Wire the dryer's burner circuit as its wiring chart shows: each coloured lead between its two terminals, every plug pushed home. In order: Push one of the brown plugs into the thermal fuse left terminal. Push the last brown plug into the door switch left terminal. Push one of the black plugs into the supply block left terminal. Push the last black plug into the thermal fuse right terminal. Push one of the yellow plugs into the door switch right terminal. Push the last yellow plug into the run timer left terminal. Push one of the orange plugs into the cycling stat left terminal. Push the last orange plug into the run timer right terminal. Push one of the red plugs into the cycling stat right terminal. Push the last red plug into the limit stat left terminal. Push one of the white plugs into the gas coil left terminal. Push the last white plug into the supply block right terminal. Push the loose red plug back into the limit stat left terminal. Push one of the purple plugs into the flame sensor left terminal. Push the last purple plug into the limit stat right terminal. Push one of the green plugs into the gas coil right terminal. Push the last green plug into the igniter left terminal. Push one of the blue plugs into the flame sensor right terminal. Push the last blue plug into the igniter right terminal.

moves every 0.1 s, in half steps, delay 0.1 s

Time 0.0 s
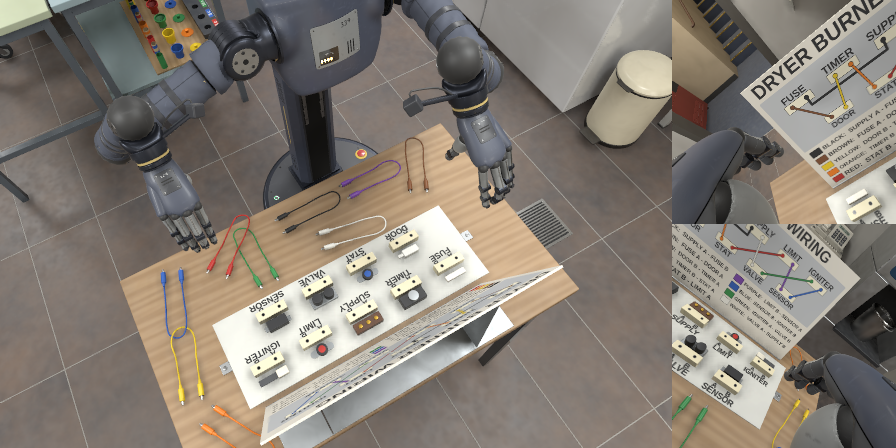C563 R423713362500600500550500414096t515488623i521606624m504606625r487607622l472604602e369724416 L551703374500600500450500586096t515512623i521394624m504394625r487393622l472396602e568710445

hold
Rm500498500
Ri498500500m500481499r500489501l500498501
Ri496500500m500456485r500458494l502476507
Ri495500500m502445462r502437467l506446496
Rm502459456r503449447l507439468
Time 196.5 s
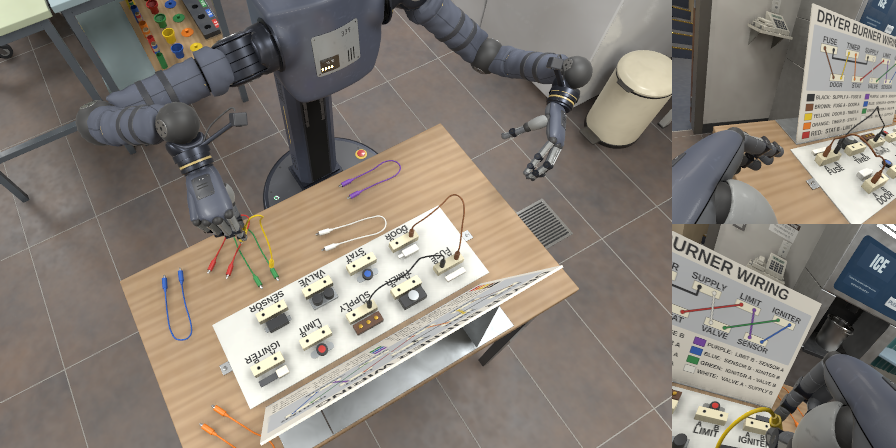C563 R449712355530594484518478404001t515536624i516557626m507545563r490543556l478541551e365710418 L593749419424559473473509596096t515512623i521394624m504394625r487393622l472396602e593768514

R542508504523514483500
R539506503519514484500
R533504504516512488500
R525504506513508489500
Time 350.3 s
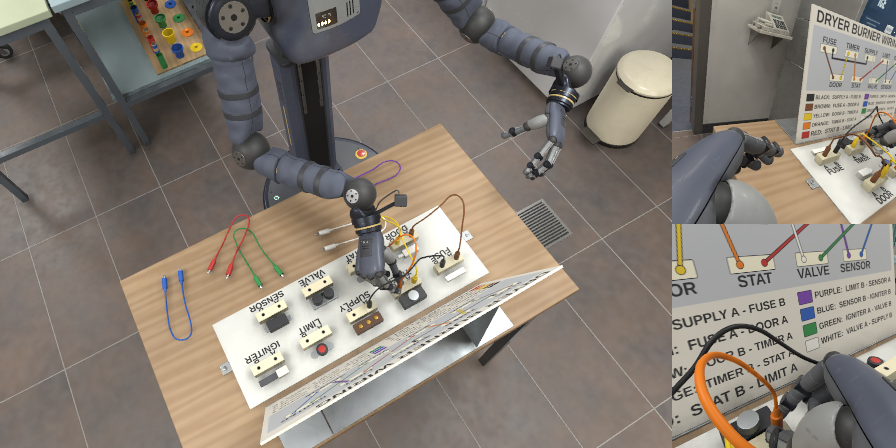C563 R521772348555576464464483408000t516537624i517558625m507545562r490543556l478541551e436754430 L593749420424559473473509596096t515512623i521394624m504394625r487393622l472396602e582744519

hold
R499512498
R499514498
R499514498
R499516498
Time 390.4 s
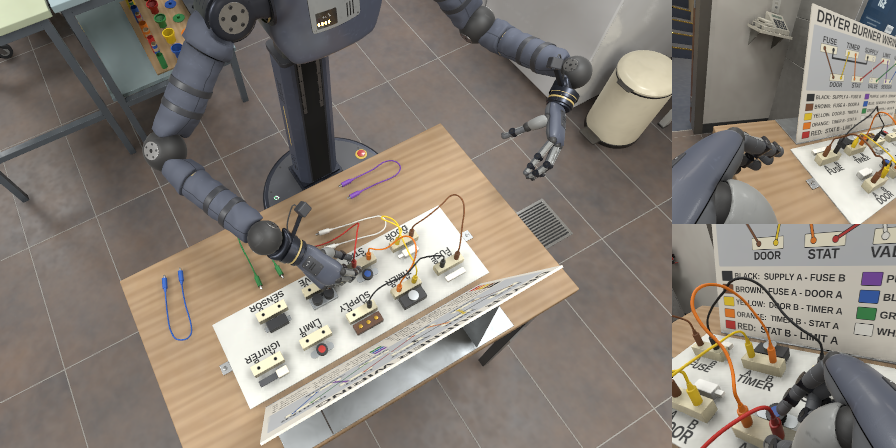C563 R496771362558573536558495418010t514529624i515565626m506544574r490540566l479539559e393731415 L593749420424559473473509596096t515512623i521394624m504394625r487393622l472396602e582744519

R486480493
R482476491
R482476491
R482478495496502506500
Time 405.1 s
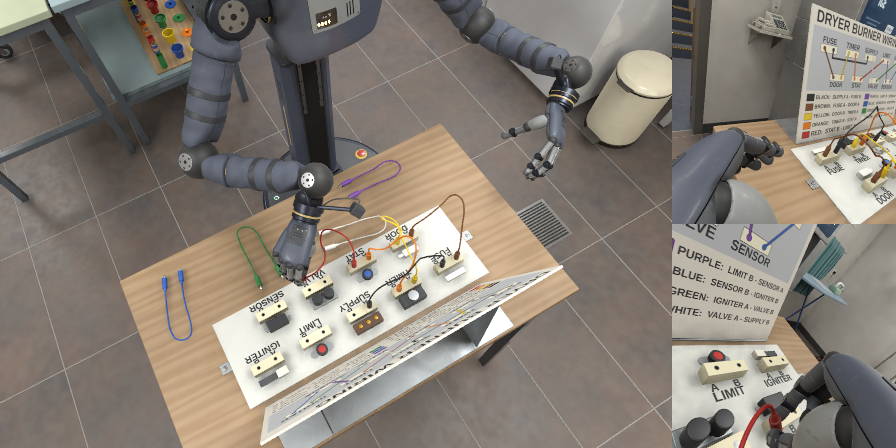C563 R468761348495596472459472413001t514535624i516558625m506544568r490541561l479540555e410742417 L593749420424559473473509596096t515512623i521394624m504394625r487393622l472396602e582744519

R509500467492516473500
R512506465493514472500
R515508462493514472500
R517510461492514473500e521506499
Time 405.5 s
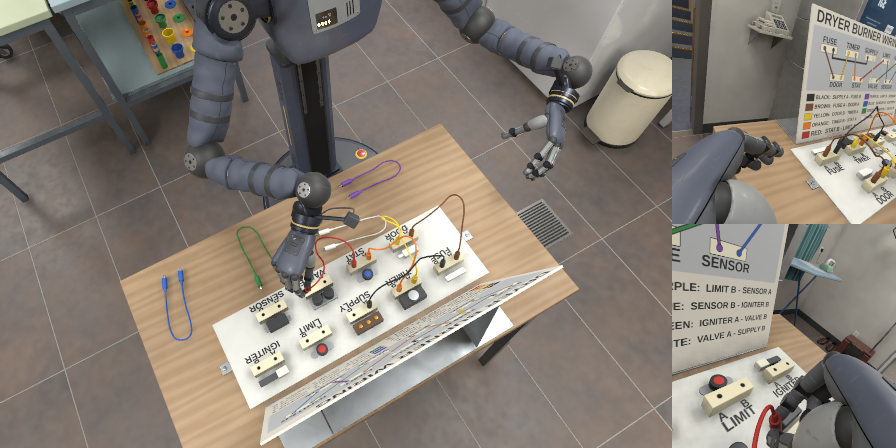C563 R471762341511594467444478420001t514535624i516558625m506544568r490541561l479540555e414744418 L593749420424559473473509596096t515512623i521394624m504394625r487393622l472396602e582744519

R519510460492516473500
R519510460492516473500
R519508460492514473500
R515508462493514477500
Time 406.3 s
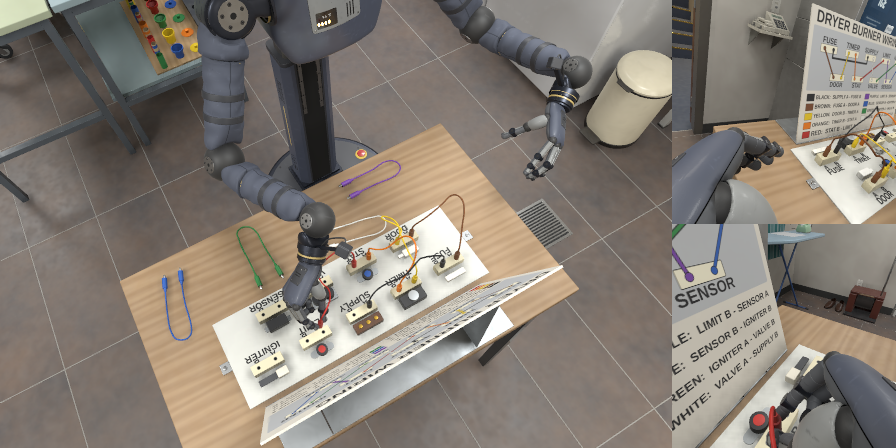C563 R478766325533583454425493434001t514535624i516558625m506544568r490541561l479540555e423747418 L593749419424559473473509596096t515512623i521394624m504394625r487393622l472396602e582744519

R500512496498502496500
R501508497
R503504496501502497500
hold
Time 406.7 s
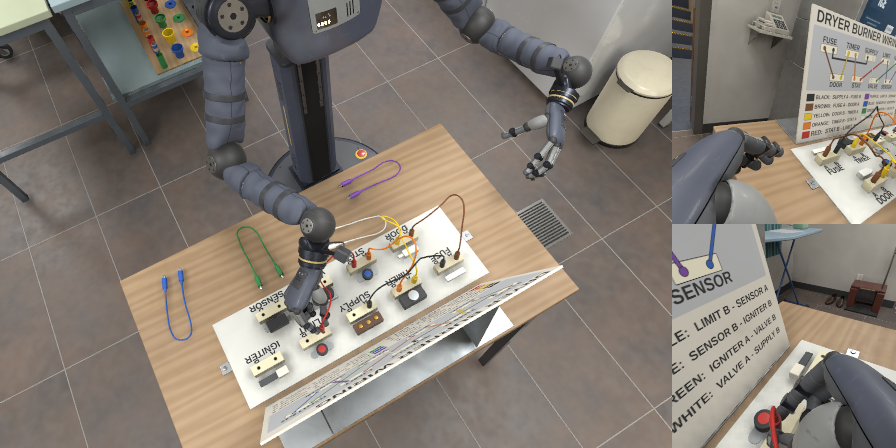C563 R478768325534581453424494435001t514535624i516558625m506544568r490541561l479540555e424747419 L593749420424559473473509596096t515512623i521394624m504394625r487393622l472396602e582744519

hold
Rt502505499i500497499
hold
R501502502
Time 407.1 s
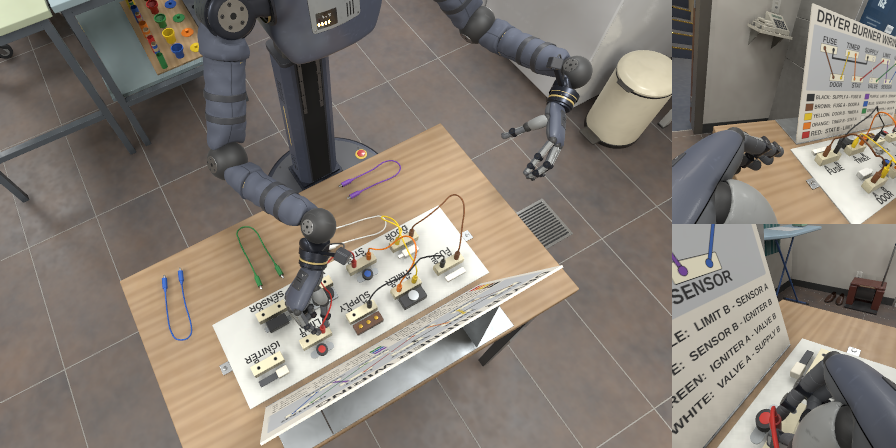C563 R479768324535581453424495435001t514535624i516558625m506544568r490541561l479540555e424747418 L593749420424559473473509596096t515512623i521394624m504394625r487393622l472396602e582744519

R499504503503500496500
R499508503504500494500
R496506502504500494500
R497506504505500496500
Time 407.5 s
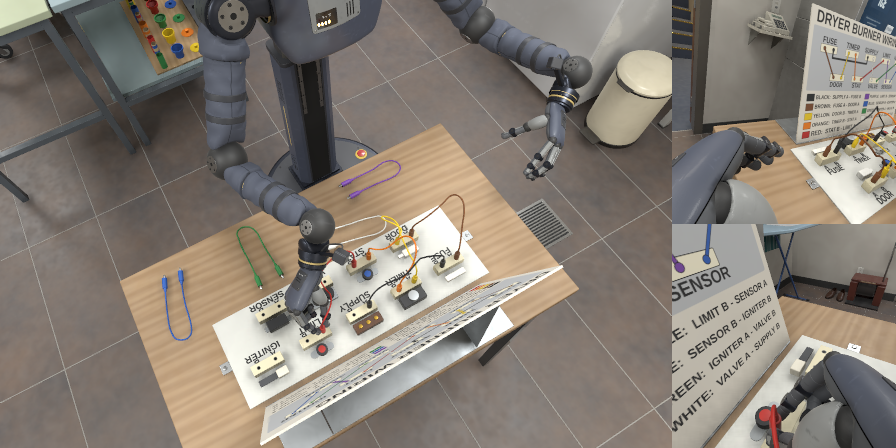C563 R479770325537581455424498435001t515535624i516558625m506544568r490541561l479540555e424748419 L593749420424559473473509596096t515512623i521394624m504394625r487393622l472396602e582744519

hold
R500500500502500499500
hold
hold
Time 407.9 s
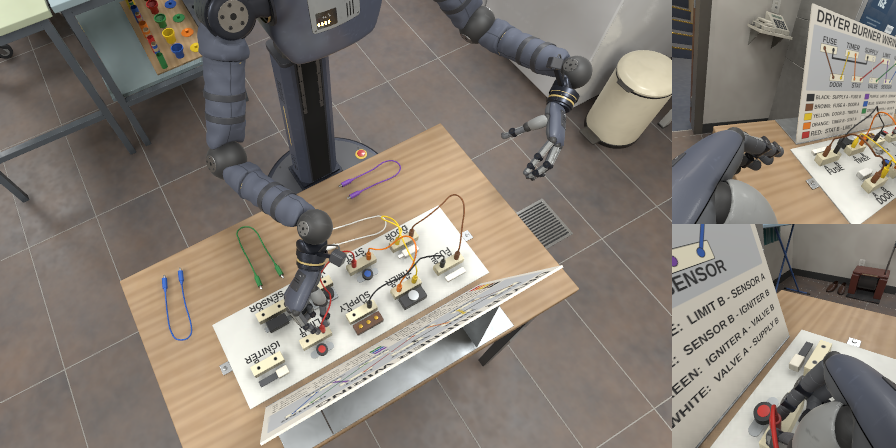C563 R478770325538581456424501435001t515535624i516558625m506544568r490541561l479540555e424748419 L593749420424559473473509596096t515512623i521394624m504394625r487393622l472396602e582744519

R499500498
R501500497
R499502498e496496495
R500504500
hold
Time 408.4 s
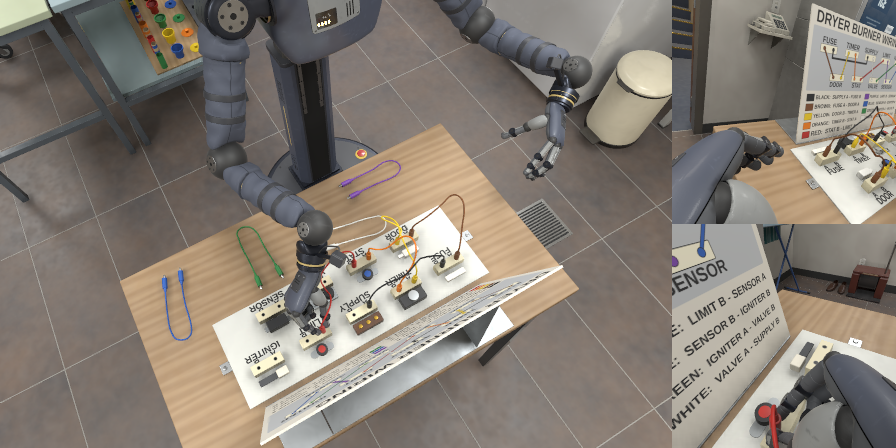C563 R478770325538581456424501435001t515535624i516558625m506544568r490541561l479540555e423747419 L593749420424559473473509596096t515512623i521394624m504394625r487393622l472396602e582744519

hold
hold
R500504500
R501506502
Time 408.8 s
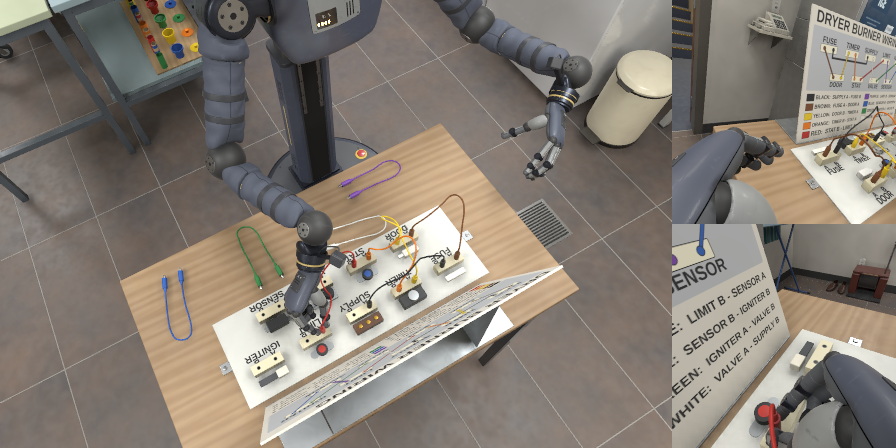C563 R478771325538581456424501435001t515535624i516558625m506544568r490541561l479540555e423747419 L593749420424559473473509596096t515512623i521394624m504394625r487393622l472396602e582744519

R501510502
R500510500
R500508500t499505499i501495499r500500499
Ri501497499
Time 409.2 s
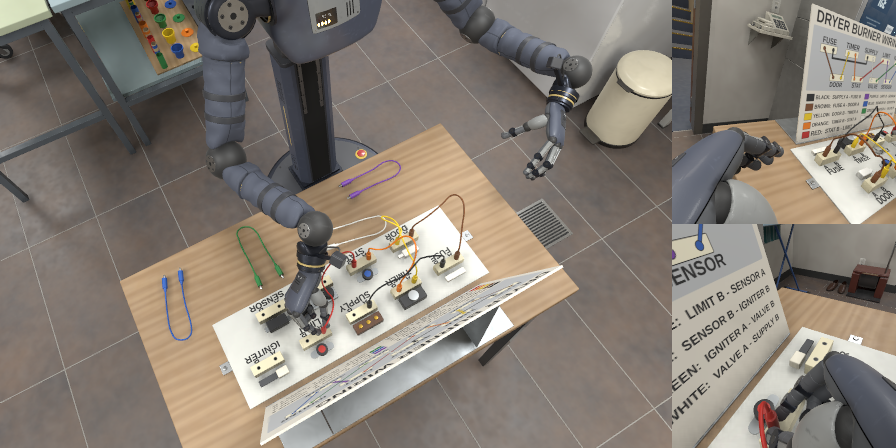C563 R479772325538581456424501435000t516537624i516557625m506544568r490541561l479540555e423748419 L593749420424559473473509596096t515512623i521394624m504394625r487393622l472396602e582744519

R500502500t499503499
Rt500502499
Ri500498500
Rt501501500
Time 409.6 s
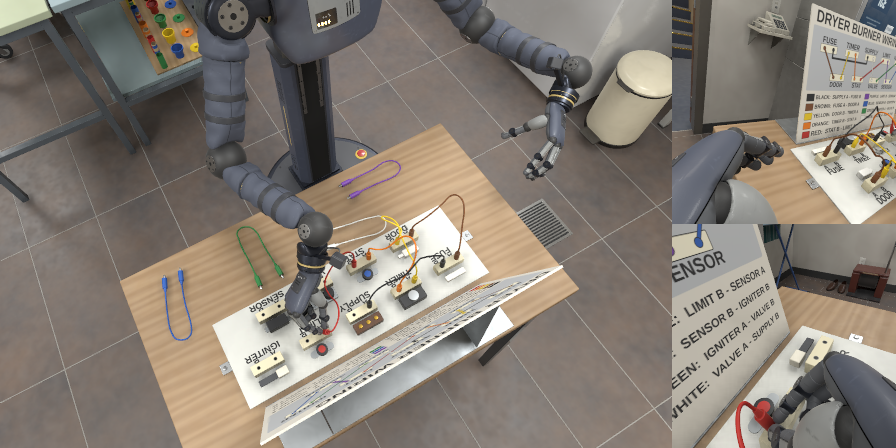C563 R479772325538581456424501435000t515539623i517555624m506544568r490541560l479540555e423748419 L593749420424559473473509596096t515512623i521394624m504394625r487393622l472396602e582744519

R499496498504494505500t500498500i499501500m500500501r500500501l500500501
R498494496509486509500t501493501i499507501m500499503r500500502l500499502
R499490494512480512500t500490501i498510501m500499504l500498503
R499492494515478513500i499509501m500499504r500500502l500499503
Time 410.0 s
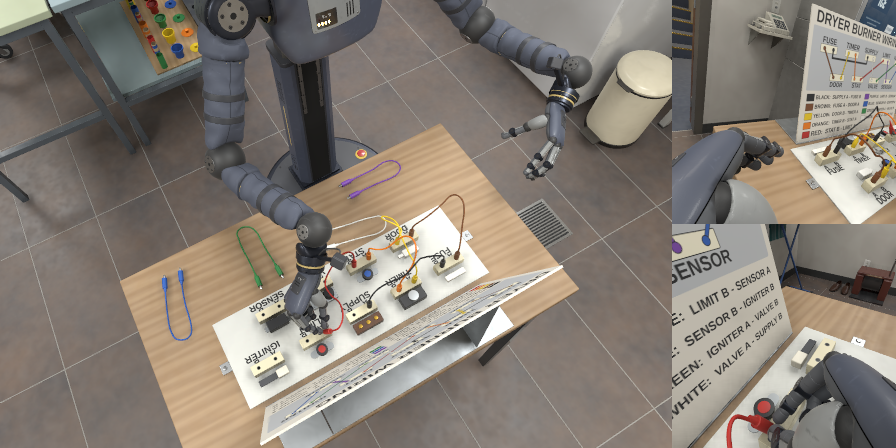C563 R478772325537585462428501430000t515536624i516557625m506543570r490541562l479539556e422746417 L593749420424559473473509596096t515512623i521394624m504394625r487393622l472396602e582744519

R501490493516476515500m500500502r500500502
R501490493516476515500m500501502r500500502
R503490492513480514500r500500502l500500501
R501492493511484510500
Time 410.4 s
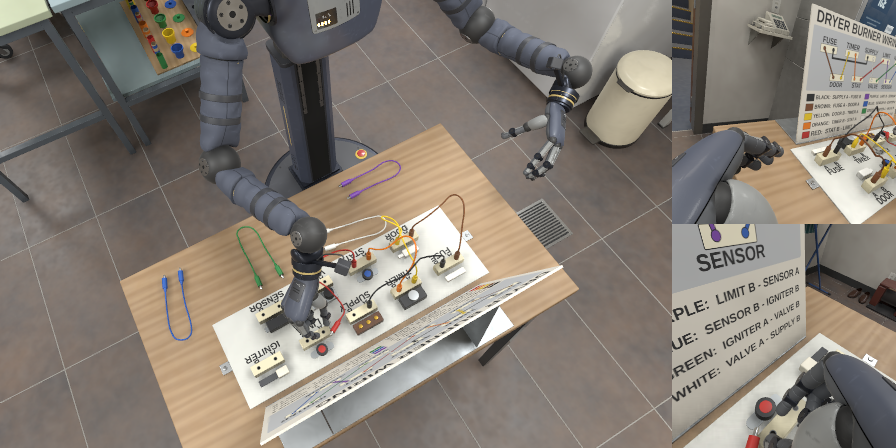C563 R479770324533592478441502419009t515529624i515564626m506543574r490541564l479539559e422741411 L593749420424559473473509596096t515512623i521394624m504394625r487393622l472396602e582744519

R500494496507490505500
R501496497504494505500r500499501
hold
hold
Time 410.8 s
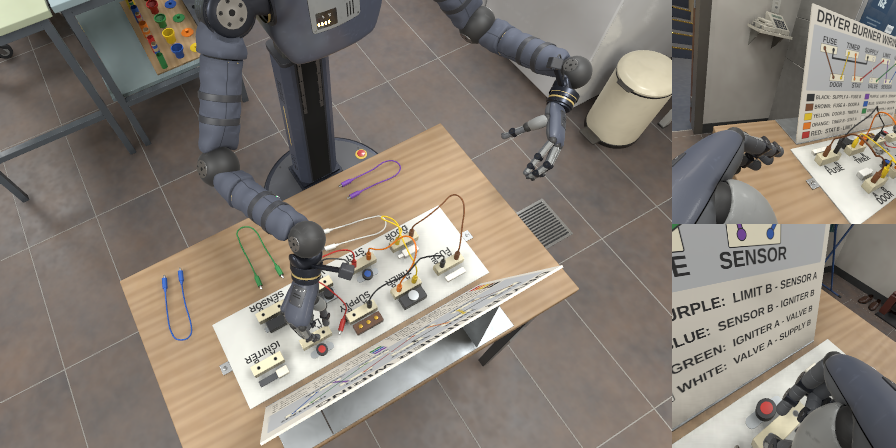C563 R479769323530594485446504416010t515529624i515565626m506544574r490540566l478539559e422739409 L593749420424559473473509596096t515512623i521394624m504394625r487393622l472396602e582744519

hold
hold
R504496509501502502500t500503499i500496499
R509492520503504505500t501507498i501492498m500500497r500501498l501501498
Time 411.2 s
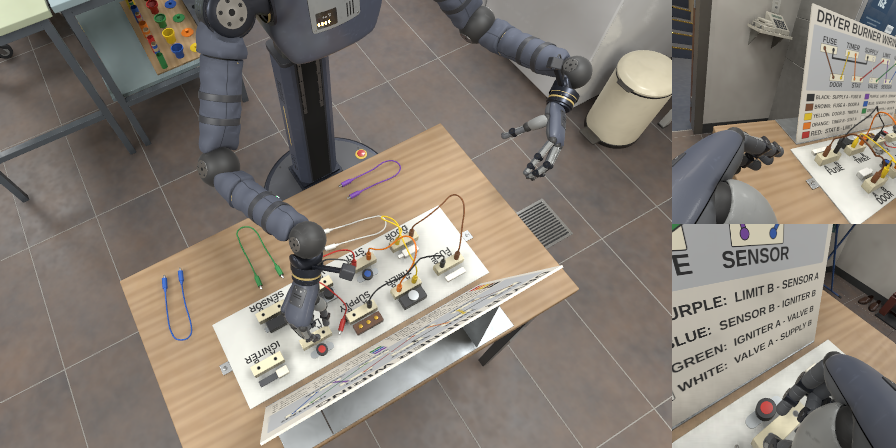C563 R479769324529594485446504416009t515530624i515564625m506544574r490540566l478539559e422740409 L593749420424559473473509596096t515512623i521394624m504394625r487393622l472396602e582744519

R521490530505508511500t500502500i500497500m499500500r499500500l501500500
R526488536507510514500t500504499i500496499m500500499r500500499l500500499e531498492
R528494540507512514500t500505499i500496499m500500497r500500497l500500497
R528502540509512514500t500498501i500503501m500500501r500500501l500500501
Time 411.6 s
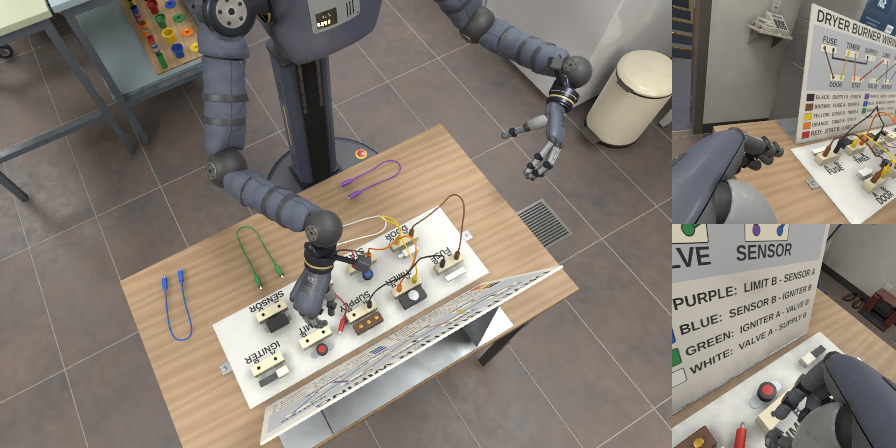C563 R483767331520597488440502420000t515535623i516557624m506544572r490540564l479539558e428740408 L594749420424559473473509596096t515512623i521394624m504394625r487393622l472396602e582744519

R526508541508510512500i499505501
R522514541506510513500m500500502r500500502l500500502
R518518533505508511500m500500501r500500501l500500501
R514518524503504507500t500499500
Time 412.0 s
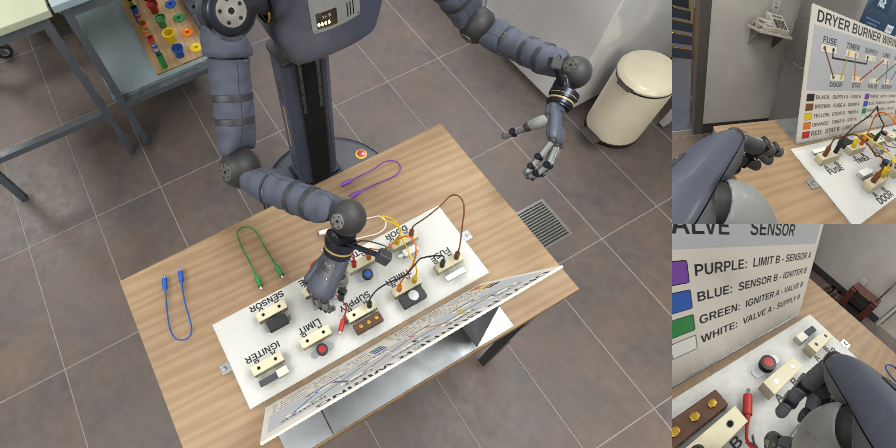C563 R488770339511599491434500425006t515532624i515562625m506544574r490540566l479539559e435741409 L593749420424559473473509596096t515512623i521394624m504394625r487393622l472396602e582744519

R507516514502502504500
R503514507
R502508504
R503506501
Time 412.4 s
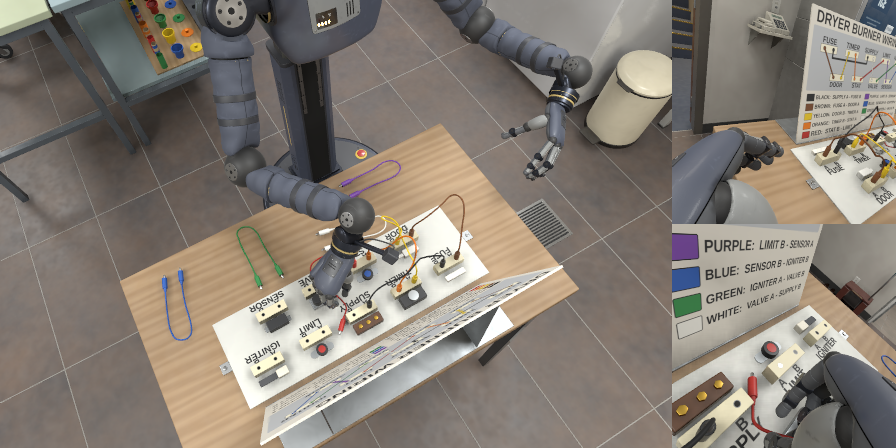C563 R489773342509599492434500425007t515531624i515562625m506544574r490540566l479539560e437742410 L593749420424559473473509596096t515512623i521394624m504394625r487393622l472396602e582744519

hold
R500500500
hold
hold
R498506501
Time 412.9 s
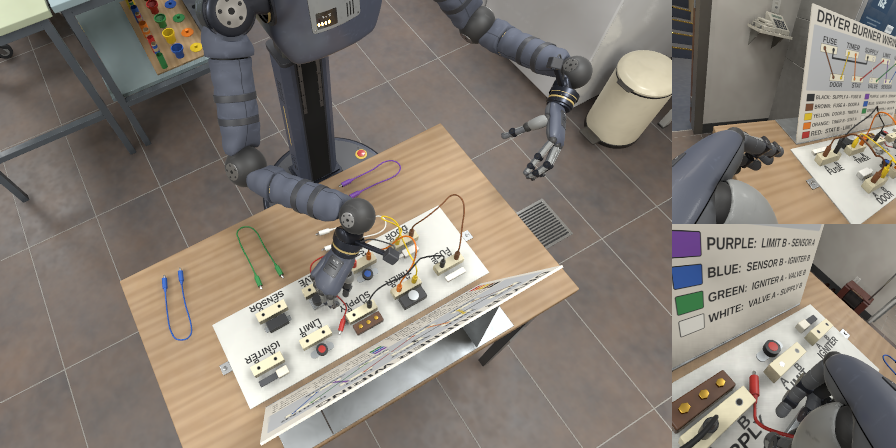C563 R489773341509599492434500425007t515531624i515562625m506544574r490540566l479539560e437742410 L593749420424559473473509596096t515512623i521394624m504394625r487393622l472396602e582744519

R498510501
R498512501
R498512501
R498514501
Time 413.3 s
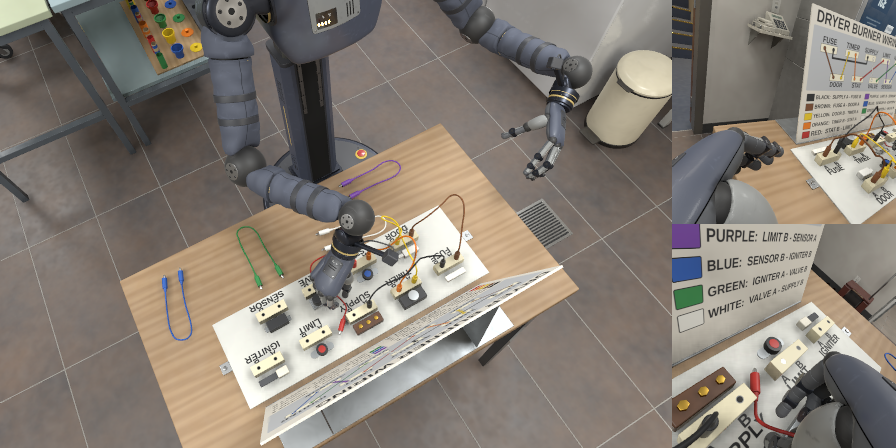C563 R489776342509599492434500425007t515531624i515562625m506544574r490540566l479539560e436743411 L593749420424559473473509596096t515512623i521394624m504394625r487393622l472396602e582744519

R499512498
R500506500
R500502500
hold
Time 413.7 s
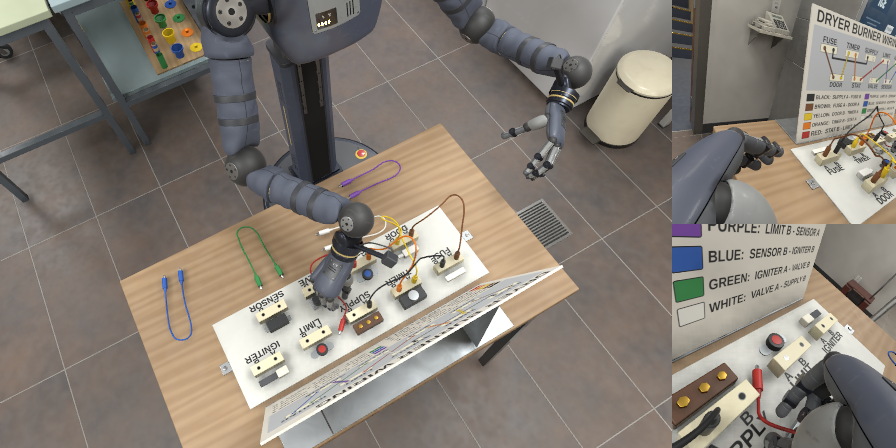C563 R489777342509599492434500425007t515531624i515562625m506544574r490540566l479539560e436743412 L593749420424559473473509596096t515512623i521394624m504394625r487393622l472396602e582744519

hold
hold
R500496500
R503494501
hold
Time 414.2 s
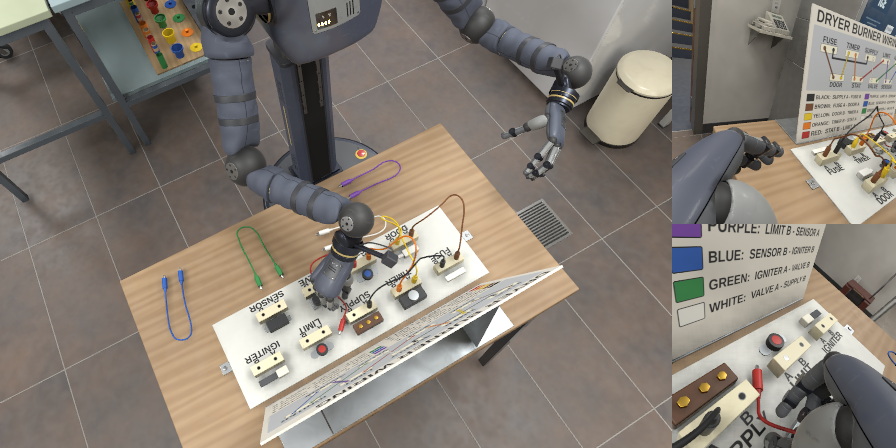C563 R489777342509599492434500425007t515531624i515562625m506544574r490540566l479539560e437743411 L593749420424559473473509596096t515512623i521394624m504394625r487393622l472396602e582744519

hold
hold
Rt500505500i500496500
hold
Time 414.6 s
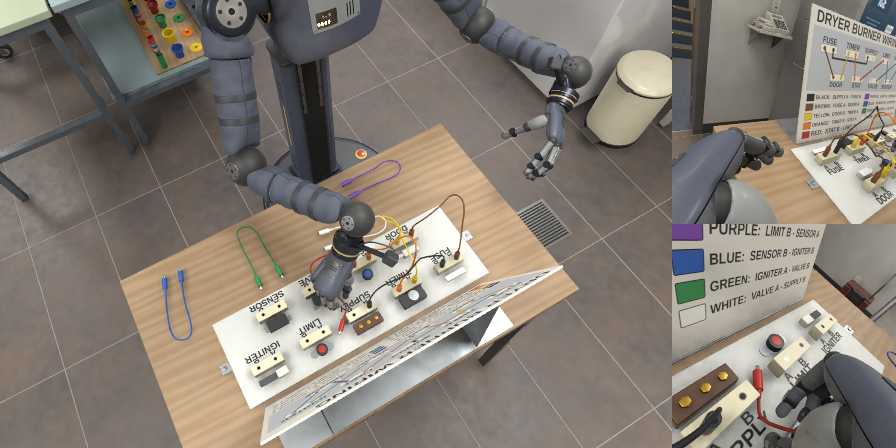C563 R489777342509599492434500425005t515532624i515561625m506544574r490540566l479539560e437743411 L593749420424559473473509596096t515512623i521394624m504394625r487393622l472396602e582744519

Rt500505500
Rt500505500i501496500
Rt500504500i501496500
Rt500504500
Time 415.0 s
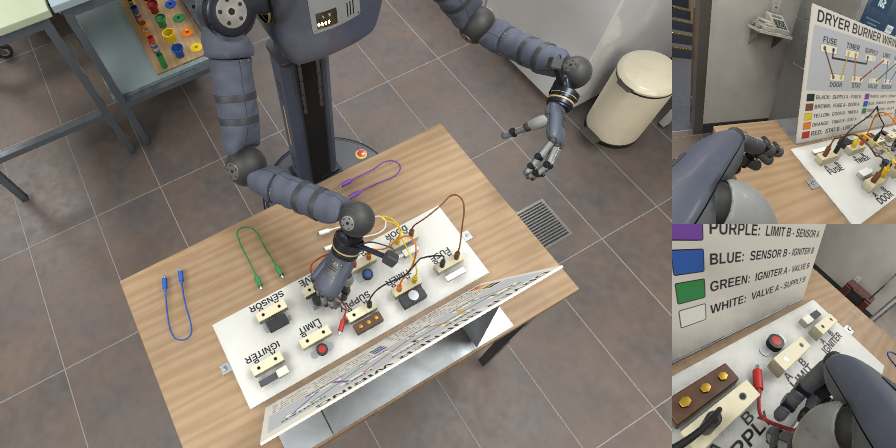C563 R489777342509599492434500425000t515538625i516556625m506543574r490540566l479539560e437743411 L593749420424559473473509596096t515512623i521394624m504394625r487393622l472396602e582744519

Rt500505500i500496500
Rt500505500i500496500
Rt500507500i500495500
Rt500507499i501493499
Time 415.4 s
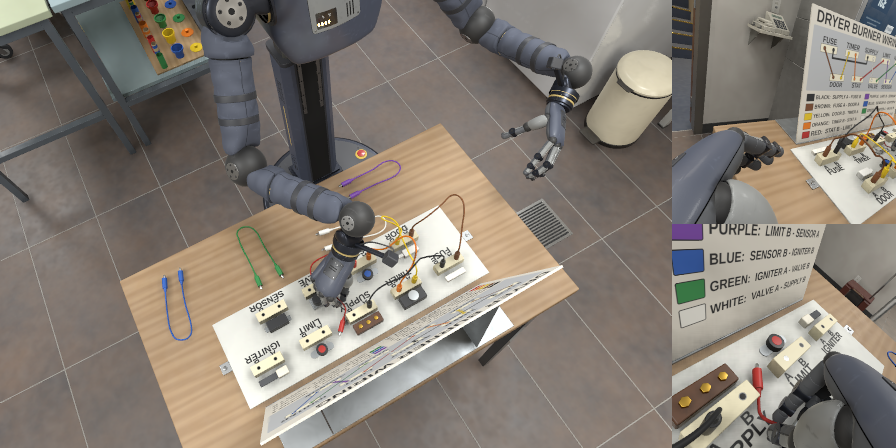C563 R489777342509599492434500425000t515540626i516556627m506543574r490540566l479539560e437743411 L593749420424559473473509596096t515512623i521394624m504394625r487393622l472396602e582744519

Rt500507499i501492498
Rt500509498i501494498
Rt501514496i502491497m500500498r500500498l500500499
Rt501515496i502489497m500500497r500500497l501500497
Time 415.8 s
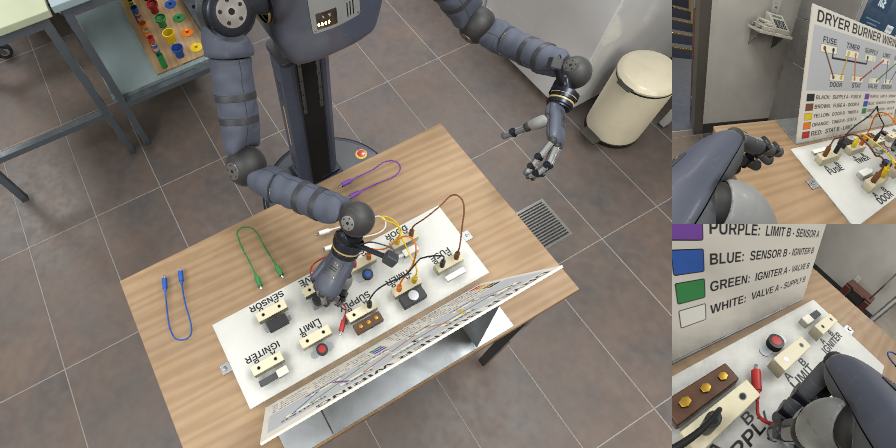C563 R489777342509599492434500425000t515541626i516554626m506544574r490540566l479539560e437743411 L593749420424559473473509596096t515512623i521394624m504394625r487393622l472396602e582744519

Rm500500497
Rm500500497r500500497l501501497
Rm500500497r500500497l501500497
R500496500m500500497
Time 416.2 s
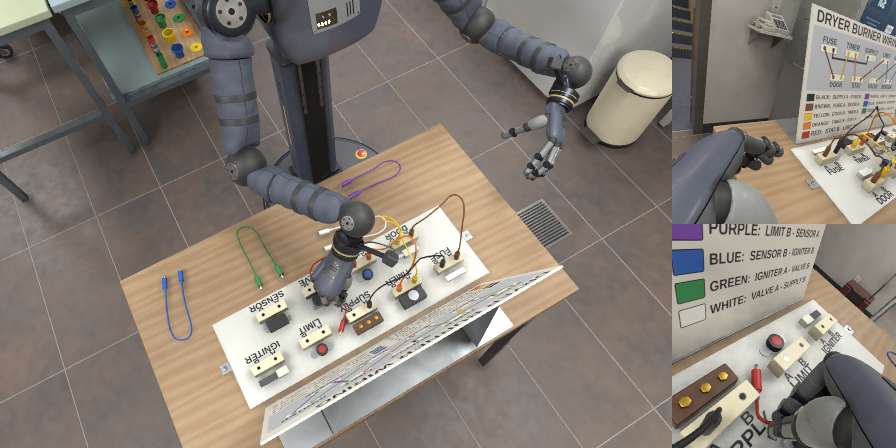C563 R489777342509599492434500425000t515542626i517555627m506544570r490540562l479539556e437743411 L593749420424559473473509596096t515512623i521394624m504394625r487393622l472396602e582744519

R497490499m500500497r500500497l500500498
R495482498m500500497e491492491
R493476499m500500497r500501498l500501499
R491470500m500500497l500501499
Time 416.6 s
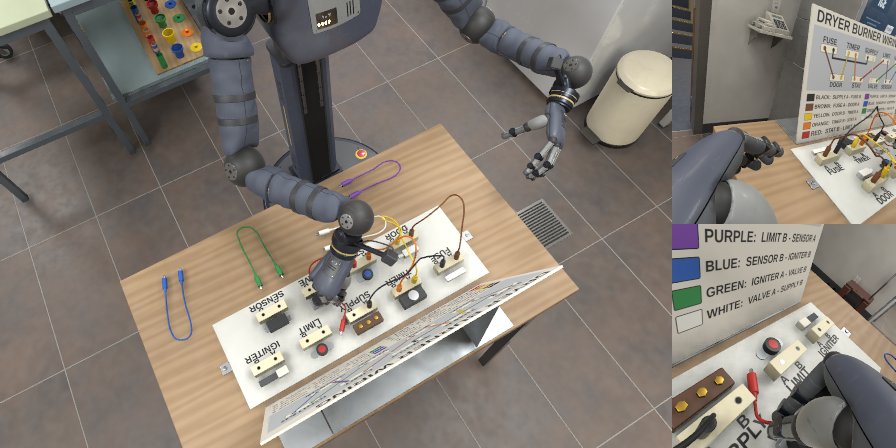C563 R488773341509599491434500425000t515542626i517555627m506544567r490540559l479540554e435742410 L593749420424559473473509596096t515512623i521394624m504394625r487393622l472396602e582744519

R491468500r500501499
R493466499r500501499l500501499
R493466499
R493470499r499501499
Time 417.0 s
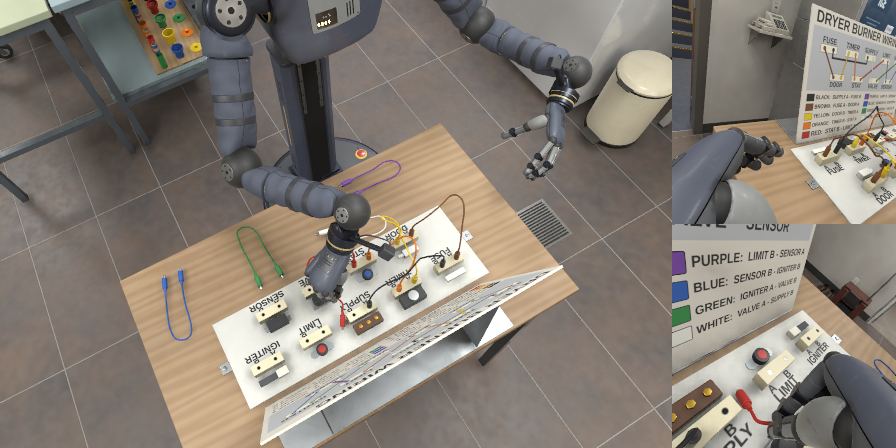C563 R487766341509599492434500425000t515542626i517555627m506544565r490541558l479541552e435741408 L593749420424559473473509596096t515512623i521394624m504394625r487393622l472396602e582744519

R493476499
R494480501
R496484502
R498492501
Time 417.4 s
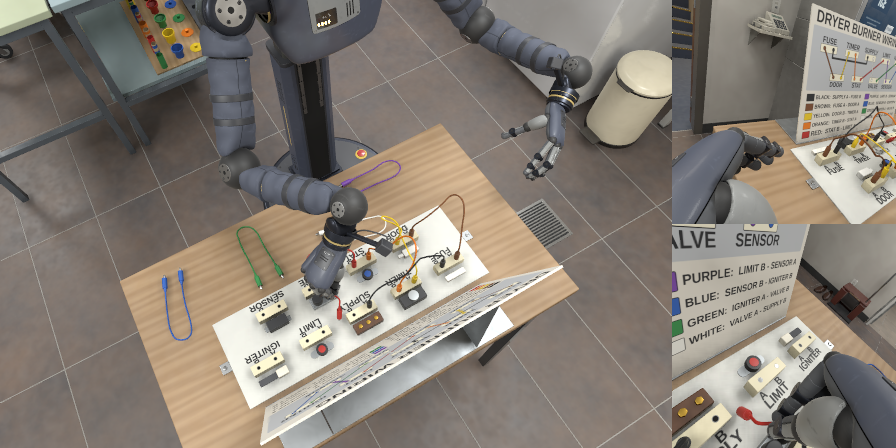C563 R485761341509599492434500425000t515542626i517555627m506544565r490542558l478541552e434740407 L593749420424559473473509596096t515512623i521394624m504394625r487393622l472396602e582744519

R498496501
hold
hold
hold
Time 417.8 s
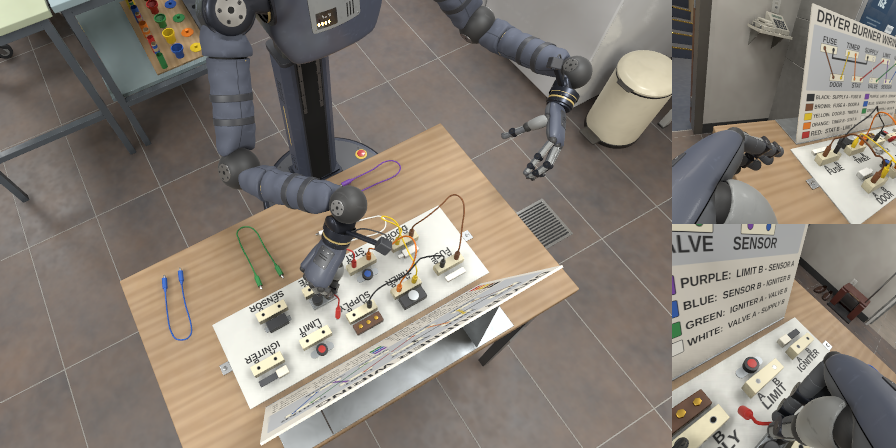C563 R485761341509599492434500425000t515542626i517555627m506544565r490542558l478541552e434740407 L593749420424559473473509596096t515512623i521394624m504394625r487393622l472396602e582744519

hold
R495492504500502500500
R491482509499506498500
R485472514499508498500
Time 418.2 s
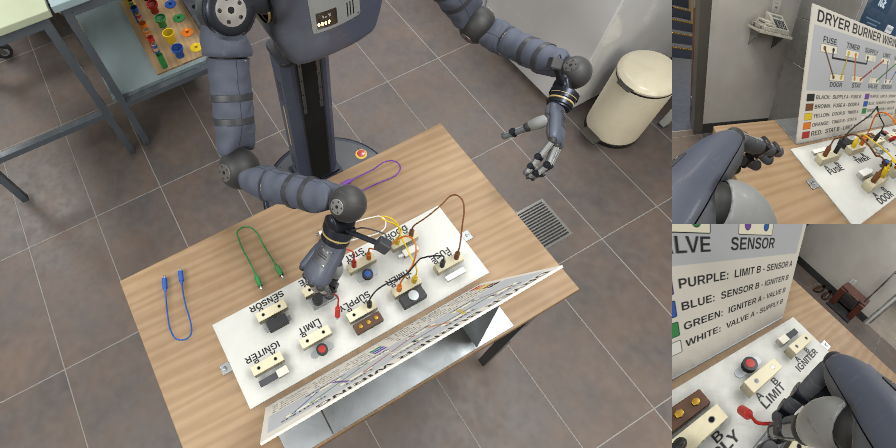C563 R484759343510599491432500427000t515542626i517555627m506544565r490542558l478541552e434740407 L593749420424559473473509596096t515512623i521394624m504394625r487393622l472396602e582744519

R482466518496508497500e496506506
R476470525496510497500e537540549
R469484533496514497500e559558576
R464496540497518499500e551552580
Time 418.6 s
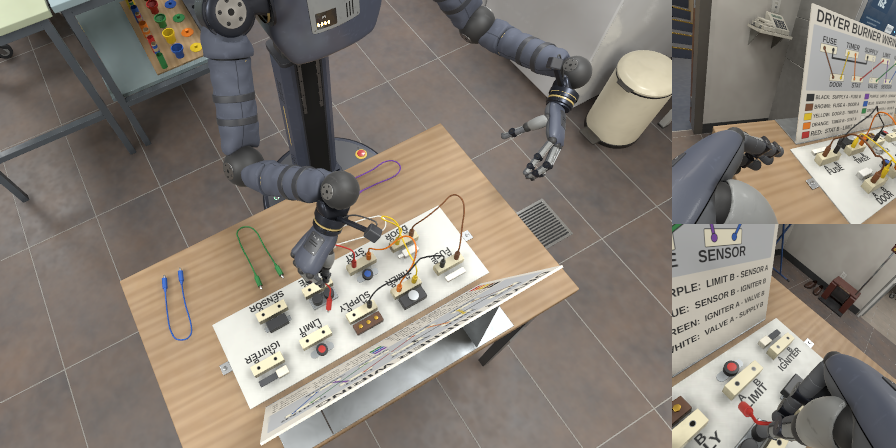C563 R479754347511599488427500432000t515542626i517555627m506544565r490542558l478541552e439746416 L593749419424559473473509596096t515512623i521394624m504394625r487393622l472396602e582744519

R462498540495518498500e535538570
R464502540495516498500e526530563
R463502538495516498500e520524557
R464502537496518497500e515520550
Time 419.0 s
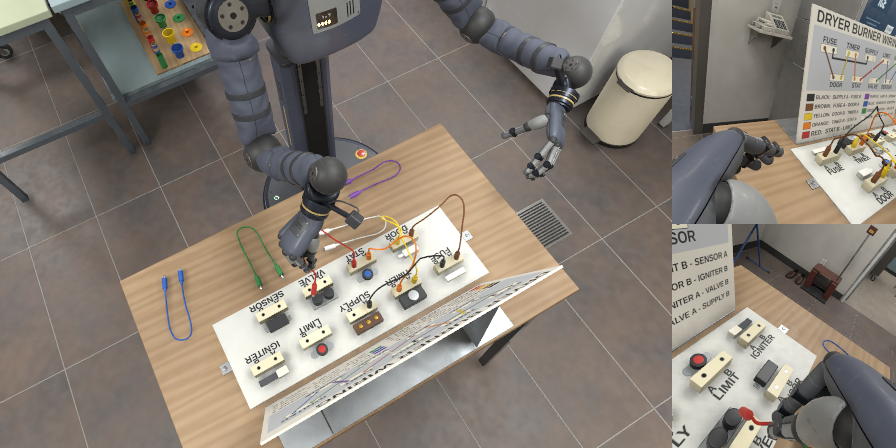C563 R471754355512598483419500441000t515542626i517555627m506544565r490542558l478541552e445753430 L593749420424559473473509596096t515512623i521394624m504394625r487393622l472396602e582744519

R465504539496518497500e510518548
R470512539495522498500e512518554
R473520537494524496500
R481524529494520496500
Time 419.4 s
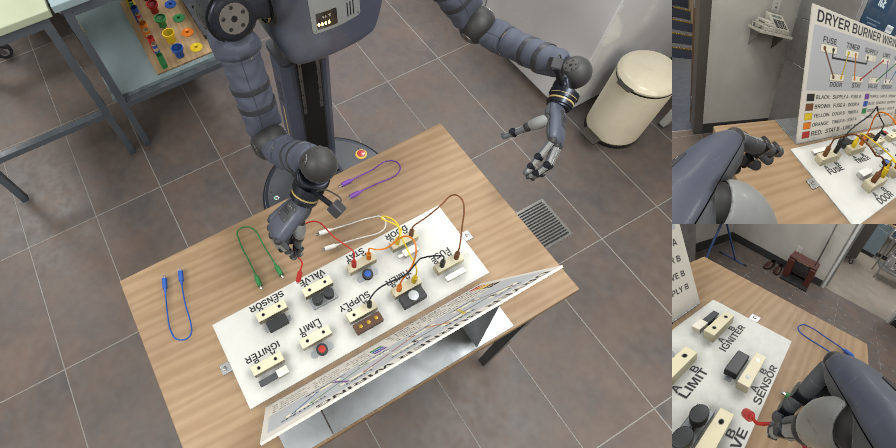C563 R465756363511597478411500455000t515542626i517555627m506544565r490542558l478541552e447757441 L593749420424559473473509596096t515512623i521394624m504394625r487393622l472396602e582744519

R488526517496514497500
R494524510497508499500
R497520504500504500500
R499514503500502500500
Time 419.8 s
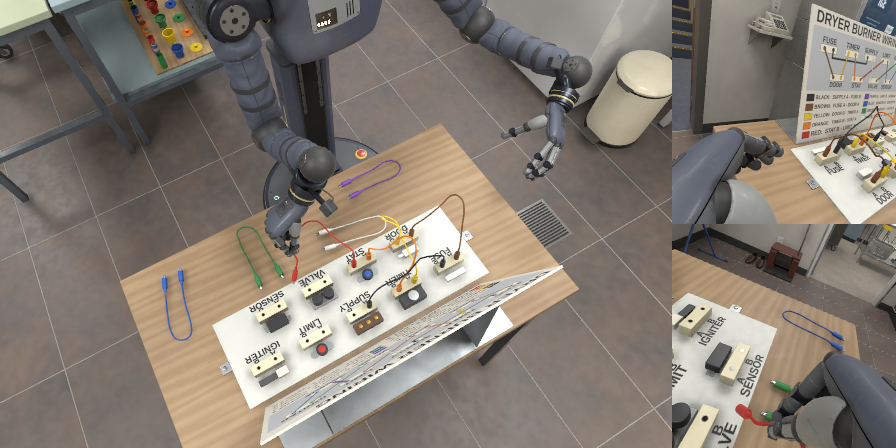C563 R463761366511596475408500461000t515542626i517555627m506544565r490542558l478541552e446759446 L593749420424559473473509596096t515512623i521394624m504394625r487393622l472396602e582744519

R499510503500502500500
R499506503
hold
hold
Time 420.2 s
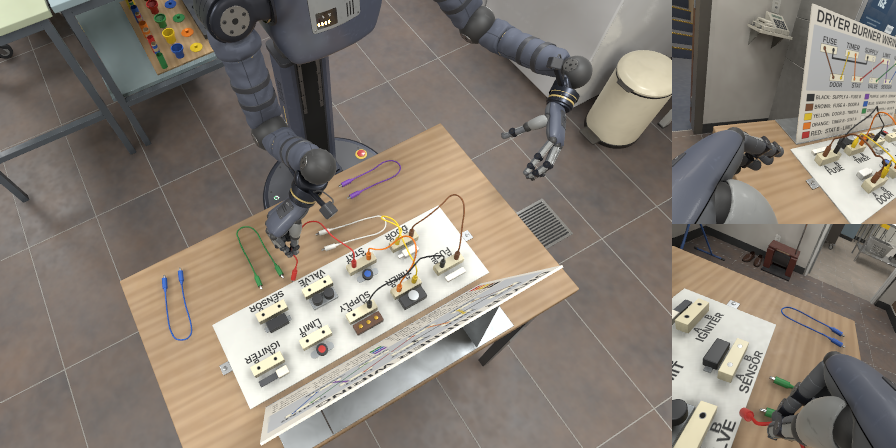C563 R463762366511596475407500462000t515542626i517555627m506544565r490542558l478541552e446759447 L593749420424559473473509596096t515512623i521394624m504394625r487393622l472396602e582744519

hold
hold
hold
R501502497
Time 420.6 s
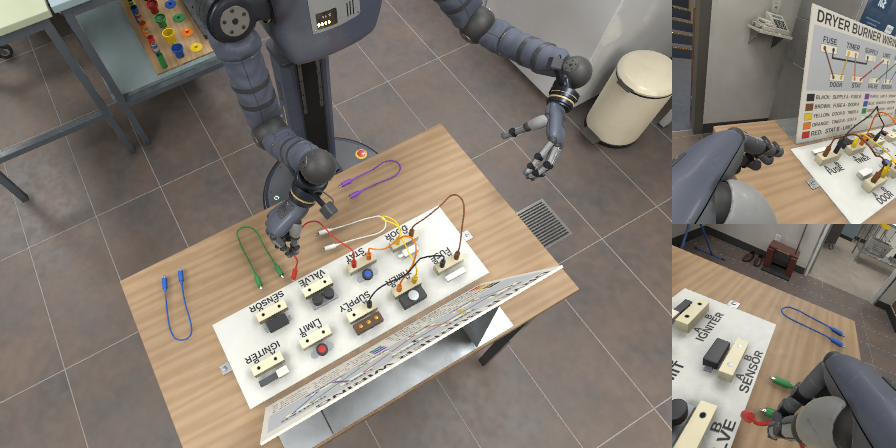C563 R463762366511596475407500462000t515542626i517555627m506544565r490542558l478541552e446759447 L593749420424559473473509596096t515512623i521394624m504394625r487393622l472396602e582744519

R502506495
R504510494
R504512494
R505514502497502499500e493502508
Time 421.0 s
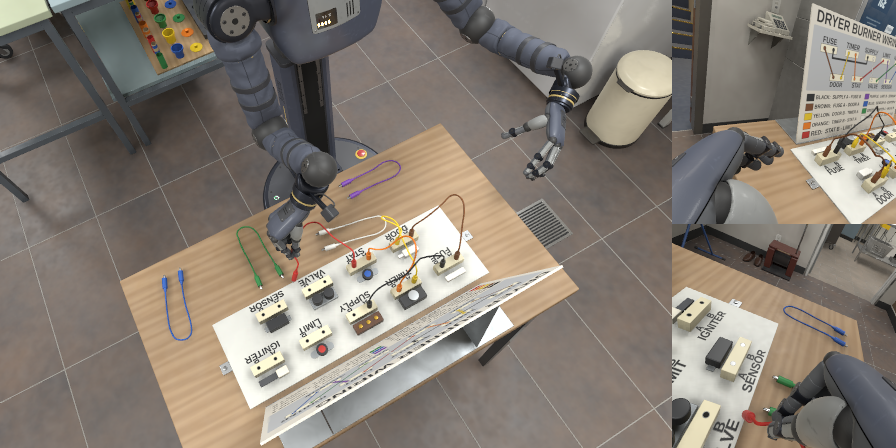C563 R463764365511596475408500462000t515542626i517555627m506544565r490542558l478541552e446759447 L593749420424559473473509596096t515512623i521394624m504394625r487393622l472396602e582744519

R508514512495502498500e485504511
R509516518495502498500e483504515
R509518518496504497500e485504514
R510518517496504497500
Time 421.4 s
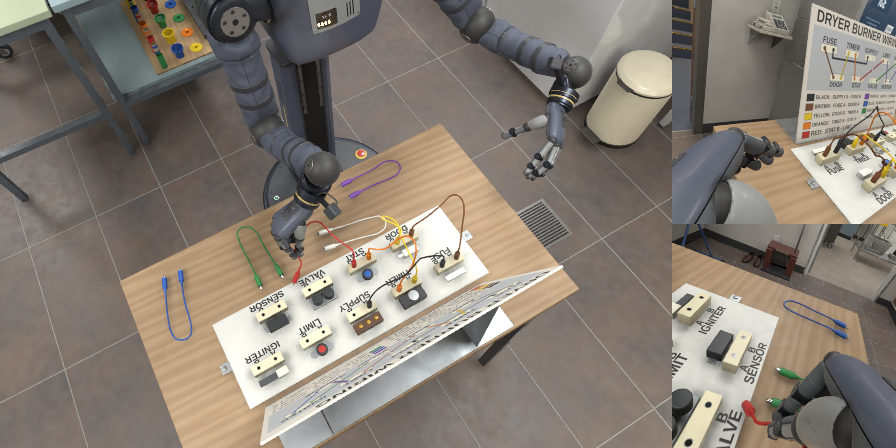C563 R465768368511595471407500464000t515542626i517555627m506544565r490542558l478541552e443760450 L593749420424559473473509596096t515512623i521394624m504394625r487393622l472396602e582744519

R510520517497502499500
R510520515496502500500
R506522513495502498500
R505522511495504498500e489502514
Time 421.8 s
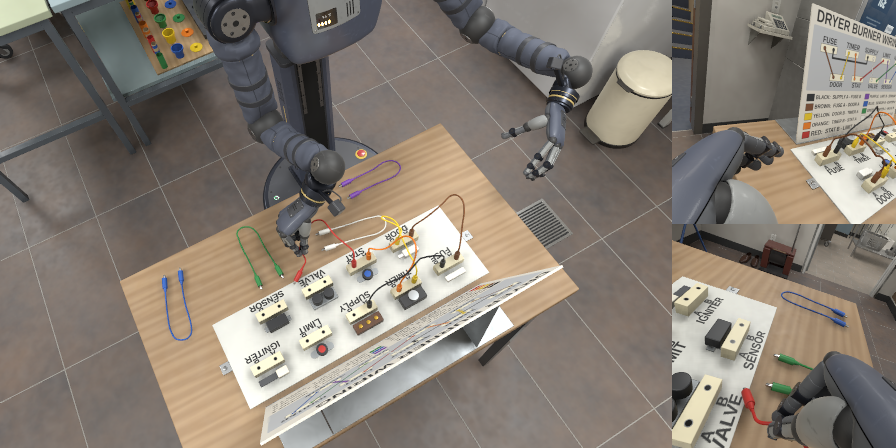C563 R467772371512594468406500466000t515542626i517555627m506544565r490542558l478541552e443760455 L594749420424559473473509596096t515512623i521394624m504394625r487393622l472396602e582744519

R507522510496504497500e484502508
R506520508497502499500e482502504
R505518506497502499500e483502501
R504514505497502499500
